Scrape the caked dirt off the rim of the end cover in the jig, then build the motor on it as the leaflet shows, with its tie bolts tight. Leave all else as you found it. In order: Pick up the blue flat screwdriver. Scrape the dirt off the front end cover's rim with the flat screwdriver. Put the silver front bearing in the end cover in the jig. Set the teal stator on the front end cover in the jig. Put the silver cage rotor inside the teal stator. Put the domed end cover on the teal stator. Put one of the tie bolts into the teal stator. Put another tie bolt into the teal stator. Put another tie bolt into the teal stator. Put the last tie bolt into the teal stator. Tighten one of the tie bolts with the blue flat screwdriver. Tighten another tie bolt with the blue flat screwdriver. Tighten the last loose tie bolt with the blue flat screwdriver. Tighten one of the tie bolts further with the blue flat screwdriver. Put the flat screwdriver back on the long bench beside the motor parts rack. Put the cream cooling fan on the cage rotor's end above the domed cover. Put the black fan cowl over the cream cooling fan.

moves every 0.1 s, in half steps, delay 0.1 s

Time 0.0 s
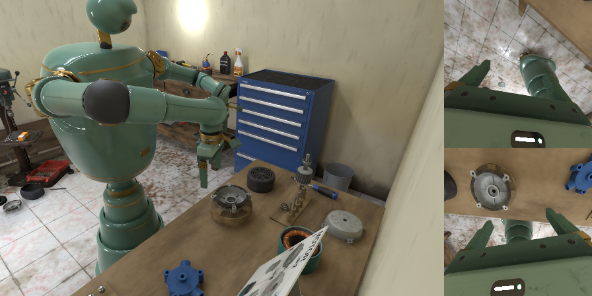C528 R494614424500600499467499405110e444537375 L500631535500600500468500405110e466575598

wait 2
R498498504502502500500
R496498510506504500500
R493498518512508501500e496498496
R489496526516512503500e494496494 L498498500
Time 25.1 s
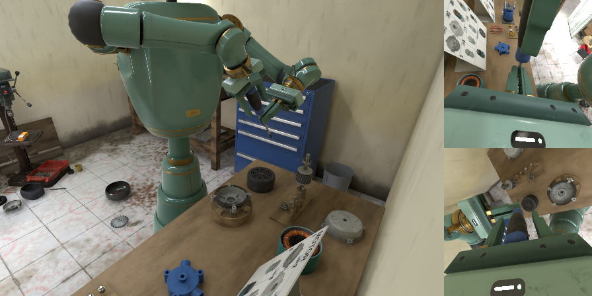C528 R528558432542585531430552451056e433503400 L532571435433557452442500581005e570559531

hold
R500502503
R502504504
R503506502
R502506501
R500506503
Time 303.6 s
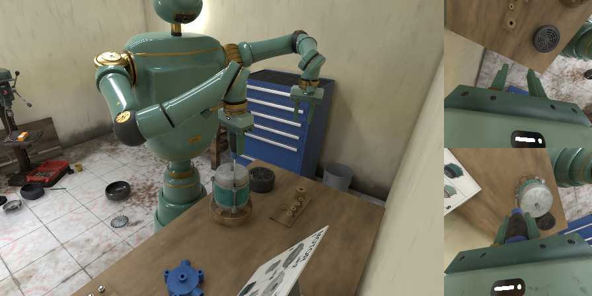C528 R512590421506600506442499582029e444563402 L579590483500600500409500541040e584525555

R498506499500596500500
R498506499500616500500
R498506499500618503500
R500506500500618503500
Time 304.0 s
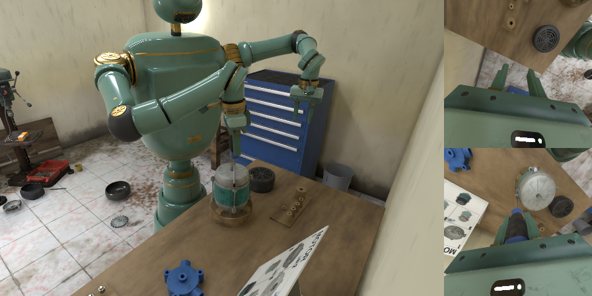C528 R512590421509600501496499600029e442558400 L579590484500600500409500541040e584525555

R500506500500620503500e508452496
R498506499499620502500
R498506499499622502500
R498506499499620502500e514454505
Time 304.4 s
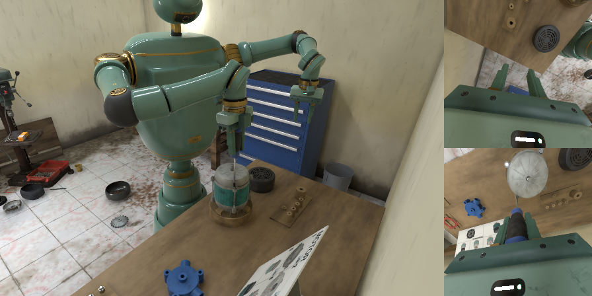C528 R512590422506600494582498557029e443544398 L579590484500600500409500541040e584525555

R498506499499620502500e513464507
R497506500500620500500
R496506499500620500500
R497506500500620503500
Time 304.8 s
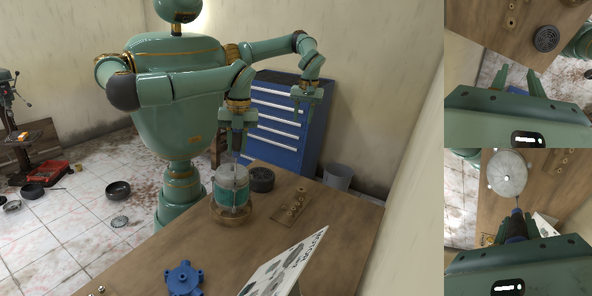C528 R512590422499600492595498470029e446534400 L579590484500600500409500541040e584525555

R498506499500618503500
R497506500500620503500
R497506500499620502500
R497506500499620502500
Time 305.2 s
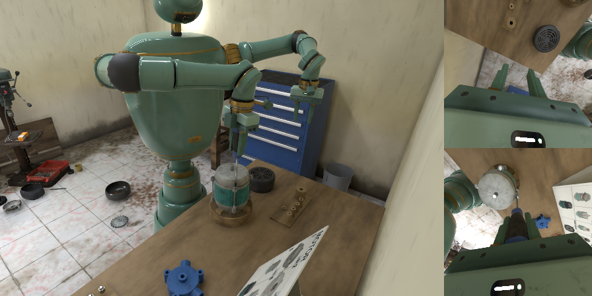C528 R513590422493600496537499407029e448525403 L579590484500600500409500541040e584525555

R497506500500620500500
R497506500500622500500
R497506500500620503500
R498506499500620503500
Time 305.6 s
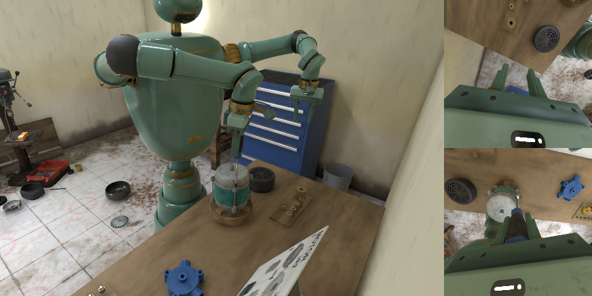C528 R513590422493600504450500413029e447517405 L579590484500600500409500541040e584525555

R497506500499620502500
R497506500499622502500e493474507
R498506499499620502500e490482503
R498506499502618501500e490488500
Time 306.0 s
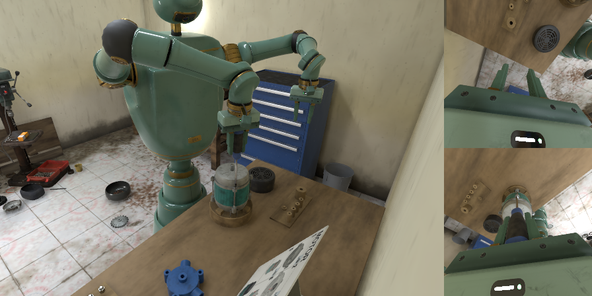C528 R513590421499600508401500486029e445511406 L579590484500600500409500541040e584525555

R498506499502618501500
R498506499500620503500
R498506499499612502500
R497506500499570502500
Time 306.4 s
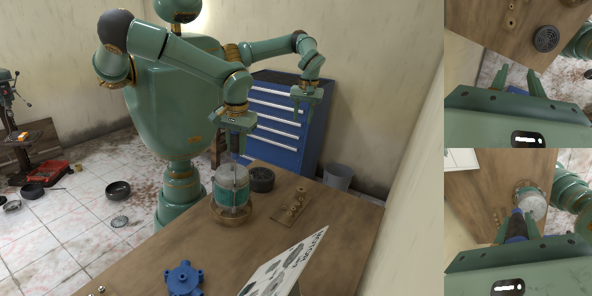C528 R512590421505600508419499559029e444506409 L579590484500600500409500541040e584525555

R498506499499526502500
hold
R497506498
hold
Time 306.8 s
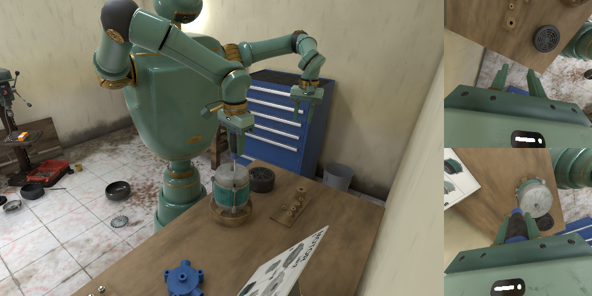C528 R512590421507600506441499581029e445501412 L579590484500600500409500541040e584525555

R497502498
R498498499500492503500
R497496500500452503500
R497498500500408500500
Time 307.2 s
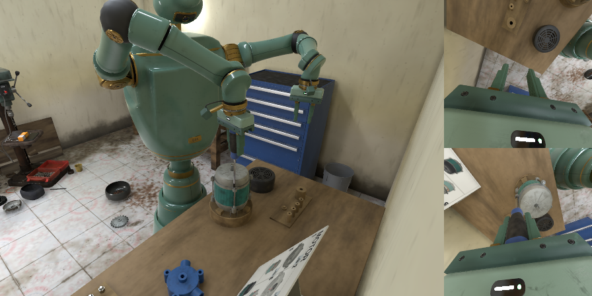C528 R512590421505600506435499576029e444504410 L579590483500600500409500541040e584525555

R498500499500388500500
R498500499500384500500
R500500500500382500500
R500500500500384500500
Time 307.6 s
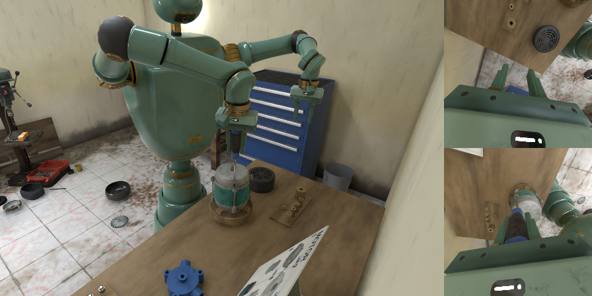C528 R512590421499600508400499501029e444515404 L579590483500600500409500541040e584525555

R499500502500386500500
R497498500500384500500
R497498500500384500500
R500500500500384500500
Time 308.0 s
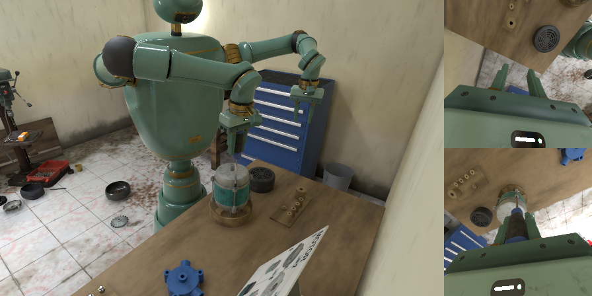C528 R512589421493600505437499423029e446523402 L579590483500600500409500541040e584525555

R500500500500384500500
R500500500500382500500
R500500500500382500500
R500500500500386500500
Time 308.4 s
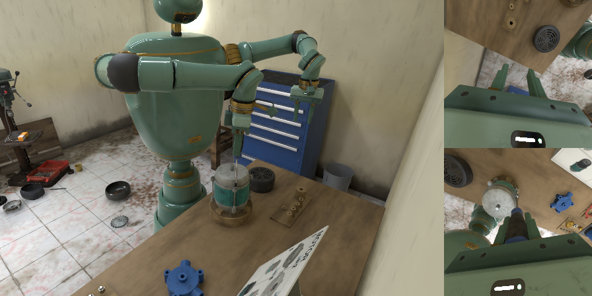C528 R512590422492600498521499402029e447531401 L579590483500600500409500541040e584525555

R499500502500382500500
R499500502500384500500
R500498500500382500500
R500498500498384499500e489556495
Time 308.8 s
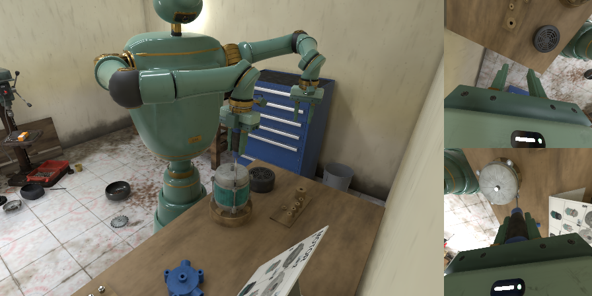C528 R512590422496600493584500446029e447538400 L579590483500600500409500541040e584525555

R500500500498382499500
R500500500500384500500
R500500500500384500500
R499500502500382500500e495558506
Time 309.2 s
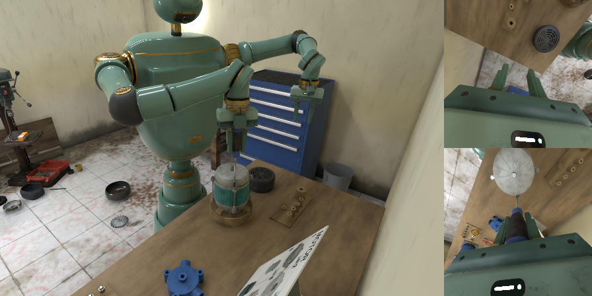C528 R512589421504600493591499542029e444552400 L579590483500600500409500541040e584525555

R499500502500384500500
R500500503500382500500e497538508
R500498503500384500500e496522505
R499498502500384500500e498514503
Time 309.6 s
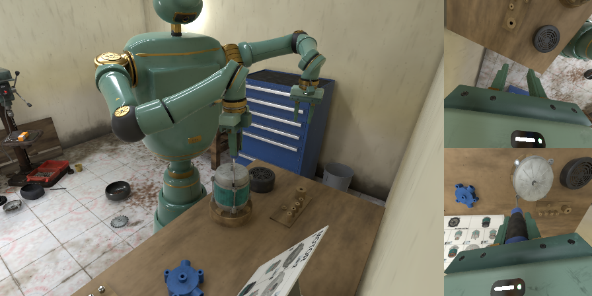C528 R512589421508600499524499597029e444561401 L579590483500600500409500541040e584525555

R499500502500382500500e499508502
R499500502500392500500e500502500
R499504502500434500500
R499506502500484500500
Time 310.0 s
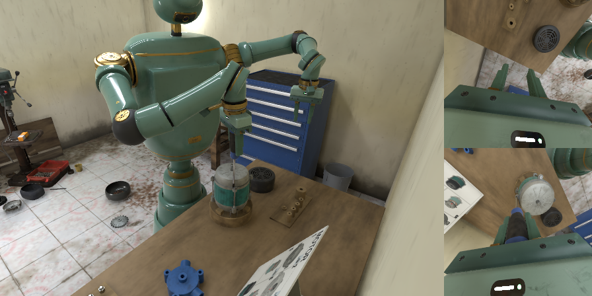C528 R512590421506600505446499584029e444562402 L579590483500600500409500541040e584525555

R499506502500546500500
R500506500500596500500
R498506499500614500500
R498506499502620501500
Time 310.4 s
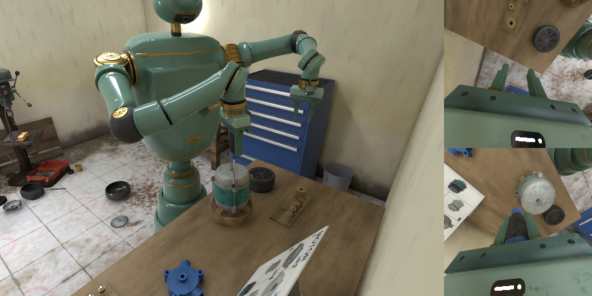C528 R512590421508600502485499599029e442557400 L578590484500600500409500541040e584525555

R498506499502620501500
R500506500500620503500e507456497
R498506499500620503500
R497506500499620502500
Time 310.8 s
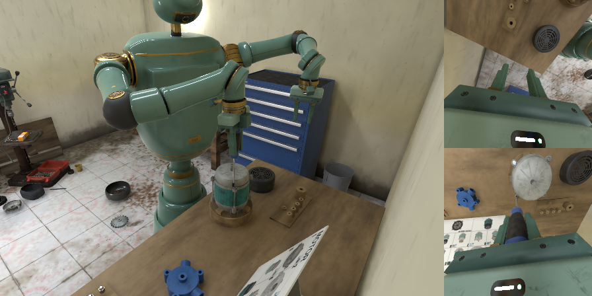C528 R512590421507600495568499573029e443546398 L579590484500600500409500541040e584525555

R497506500499618502500e514458505
R498506499500620503500
R498506499502620501500
R499506502500622500500
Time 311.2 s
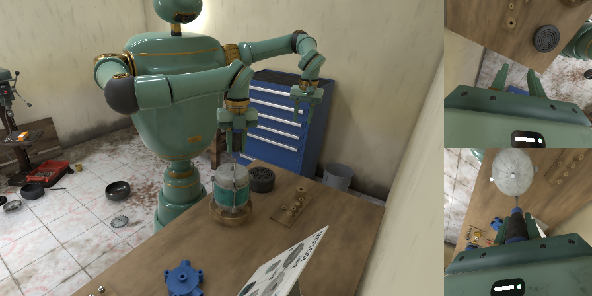C528 R512590422500600492600499493029e445536400 L579590484500600500409500541040e584525555

R499506502500620500500e510462510
R499506502500620500500
R500506500500620500500
R500506500500620500500
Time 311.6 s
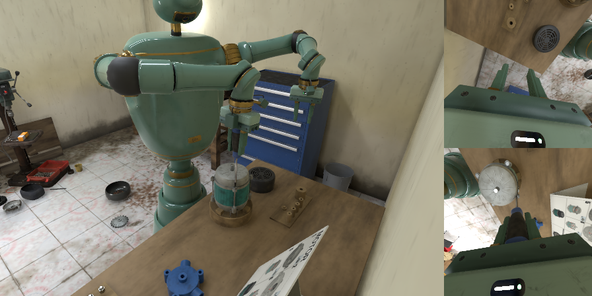C528 R512590422493600495556500417029e447526402 L579590484500600500409500541040e584525555

R500506500498618499500
R498506499497618500500
R498506499497620500500
R498506499499620502500
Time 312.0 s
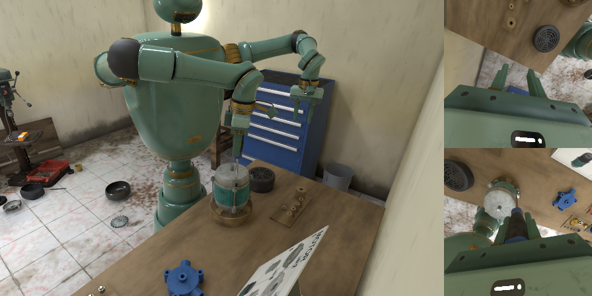C528 R513590422492600503470500405029e447519404 L579590484500600500409500541040e584525555

R498506499499620502500
R498506499499618502500
R497506498499618502500e493474507
R497506498498620503500e489484502
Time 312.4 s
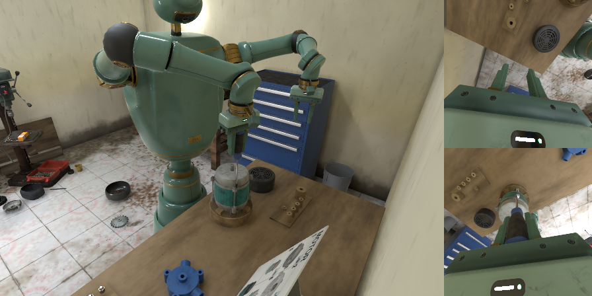C528 R513590422497600508407501463029e445512406 L579590484500600500409500541040e584525555

R497506498499620504500e493486503
R497506498500620503500
R497506498500620503500
R496506499499612504500
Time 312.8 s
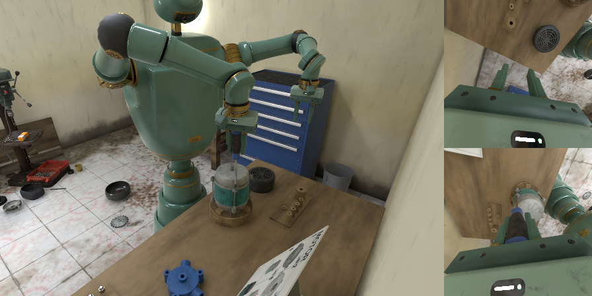C528 R513590421505600508413500550029e444505408 L579590484500600500409500541040e584525555

R497506500499572504500
hold
R496506499
hold
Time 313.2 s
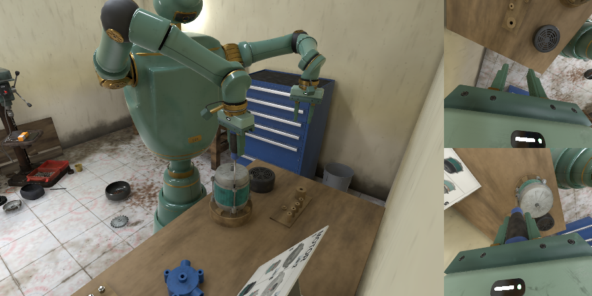C528 R513590421507600505441500581029e445501412 L579590484500600500409500541040e584525555

R496506499500502503500
R496502499
R496498499500492503500
R494498501500452503500
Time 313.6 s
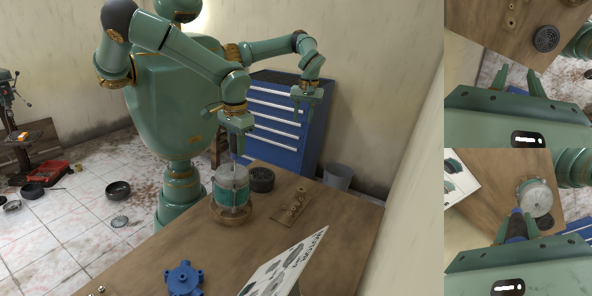C528 R512590421507600506441500581029e445502411 L579590484500600500409500541040e584525555

R499498502500408500500
R500498500500386500500
R498498499500384500500
R497500500500382500500
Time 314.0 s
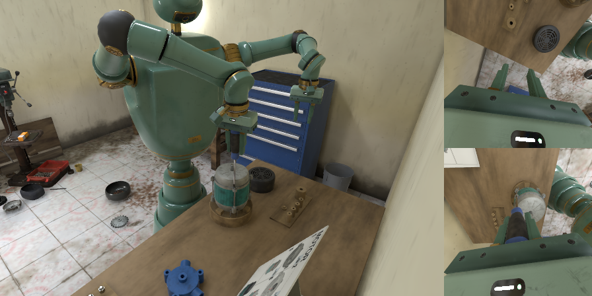C528 R512590421501600508403499523029e444512405 L579590483500600500409500541040e584525555

R499500502500384500500
R500500500500384500500
R500500500500382500500
R499500502500382500500
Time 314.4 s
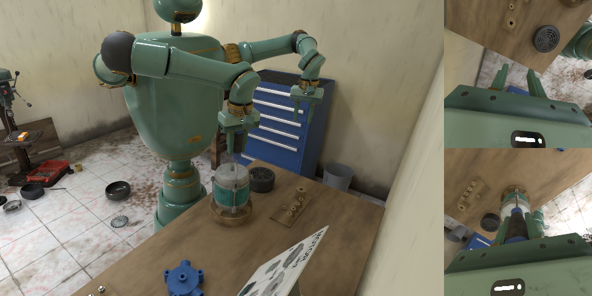C528 R512590421494600506421499439029e446521403 L579590483500600500409500541040e584525555

R500498500498384499500
R500498500498382499500
R497500500500382500500
R497500500500384500500
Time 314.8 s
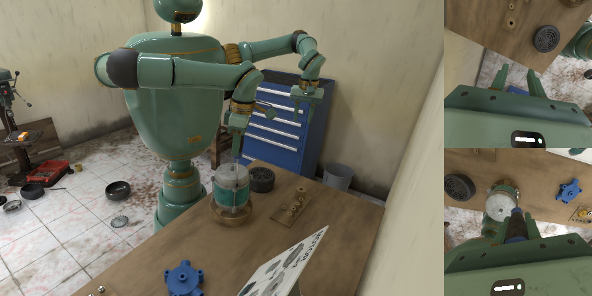C528 R512590422492600499499499400029e447529401 L579590484500600500409500541040e584525555

R500500500500386500500
R500500500500382500500
R500500500500382500500
R499498502500384500500
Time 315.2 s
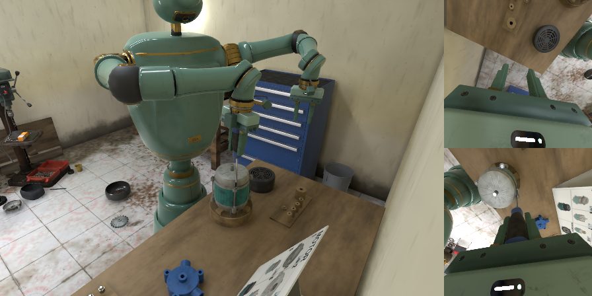C528 R512590422495600494577500437029e446538400 L579590484500600500409500541040e584525555

R499498502498384499500
R499500502500384500500e492556497
R499500502500382500500
R502500501502384501500
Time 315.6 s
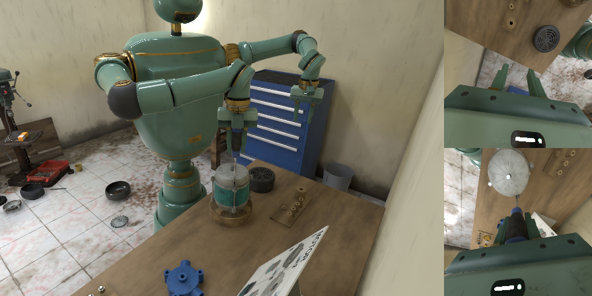C528 R512590422503600492598499520029e444549399 L579590484500600500409500541040e584525555

R502500501500382500500
R499500502500382500500e497558510
R499500502500382500500
R500500503500384500500e497532508
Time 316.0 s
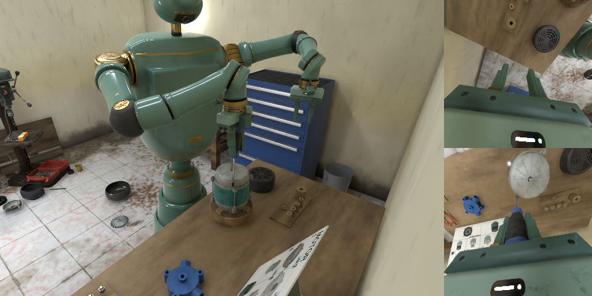C528 R512590421507600497554499584029e444558401 L579590484500600500409500541040e584525555

R499500502498382499500e496512502
R499498502500384500500e497504500
R499500502500390500500
R500504500500434500500
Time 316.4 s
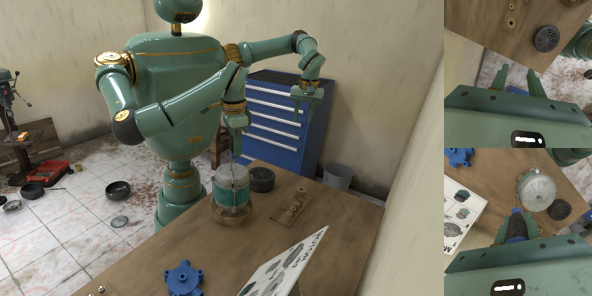C528 R512590421507600504459499591029e444563402 L579590484500600500409500541040e584525555

R500508500500486500500
R499504502500546500500
R497500500500594500500
R498500499500612500500
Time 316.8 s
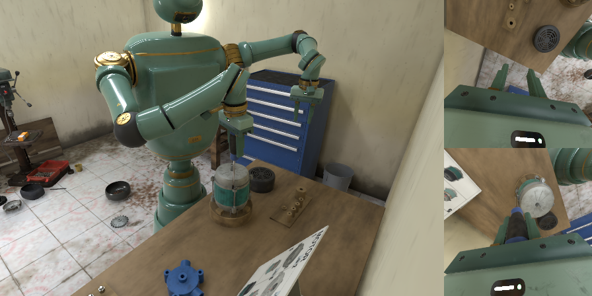C528 R512591421507600504465499594029e443561401 L579590483500600500409500541040e584525555

R500498500500616500500
R500498500500616500500e500456490
R497498500500618500500
R497498500500618500500
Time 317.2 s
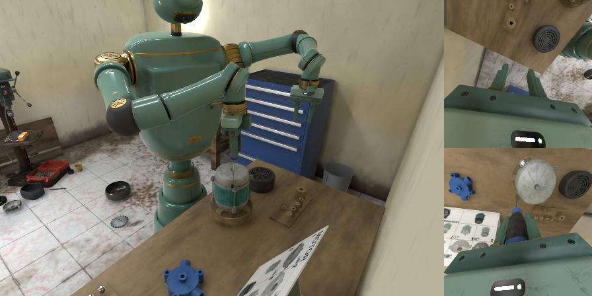C528 R512591421507600497551499586029e442551399 L579590483500600500409500541040e584525555

R500498500500616500500
R499498502500618500500e512452504
R499498502498618499500e511462505
R500498503500618497500
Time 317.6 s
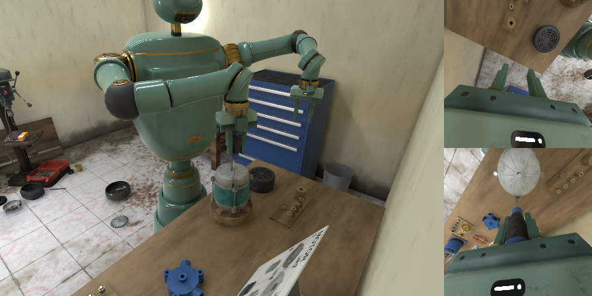C528 R511591421501600492599500514029e445540399 L579590483500600500409500541040e584525555

R503498502500618497500
R503498502500618497500
R503498502499616494500e504470505
R504498501499616494500
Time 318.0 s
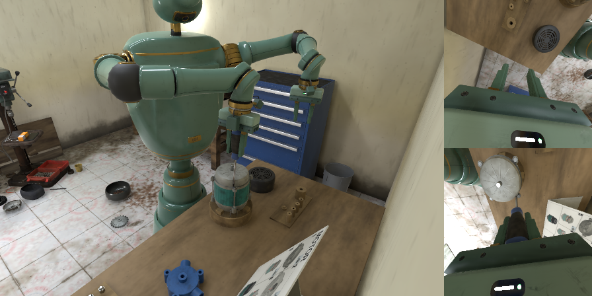C528 R511591422493600494572501431029e448531401 L579590484500600500409500541040e584525555

R506498499499616494500
R504498498498616496500
R502498497495616496500
R502498497494616498500
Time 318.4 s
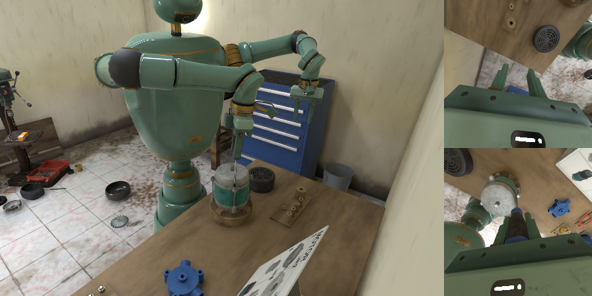C528 R512591422491600502491501400029e447523403 L579590484500600500409500541040e584525555

R501498496496616499500
R501498496494618501500
R498498496494616501500
R498498496495616504500
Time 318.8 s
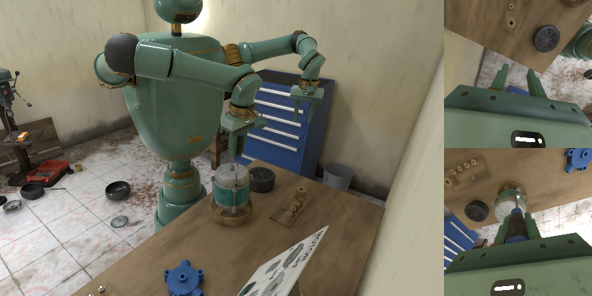C528 R513591422496600509417501445029e445516404 L579590484500600500409500541040e584525555

R496498495496616505500e496466512
R495498496496618505500
R494498498496616505500
R494498501498614506500
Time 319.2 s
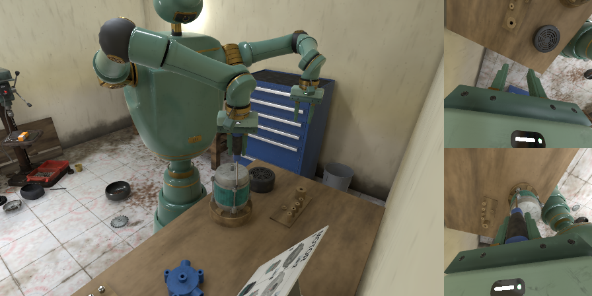C528 R513591421504600509405501531029e444507408 L579590483500600500409500541040e584525555

R495500504501608506500
R495500504501566506500
R493500503499522504500
R493500503
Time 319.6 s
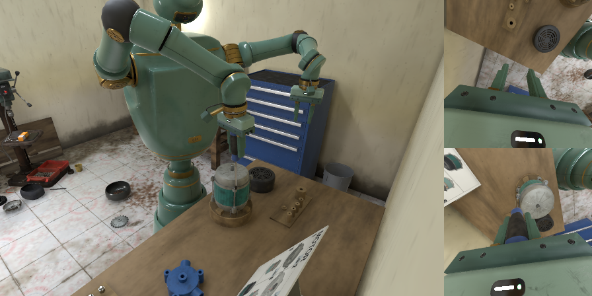C528 R513591421508600505442500581029e445501413 L579590484500600500409500541040e584525555

hold
R496498505
R496492505
R496486505503492502500
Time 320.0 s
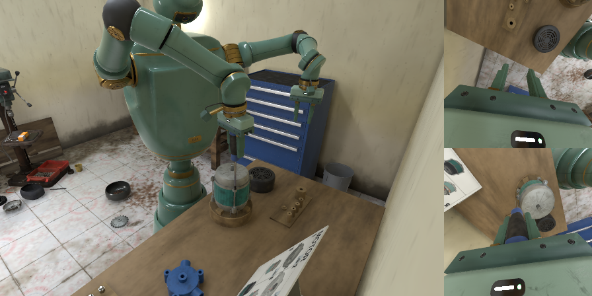C528 R512591420507600504442501581029e445500413 L579590483500600500409500541040e584525555

R497488508503456502500
R497494508502416501500
R498498503500398500500
R497500500498394499500
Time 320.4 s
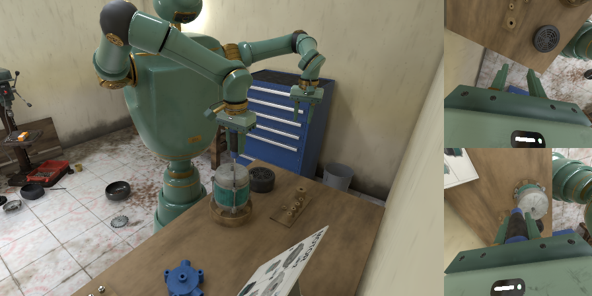C528 R512589422503600508413499549029e444507408 L579590484500600500409500541040e584525555

R494500501498396499500
R494500501499396502500
R496500499499396502500
R497500500500396500500
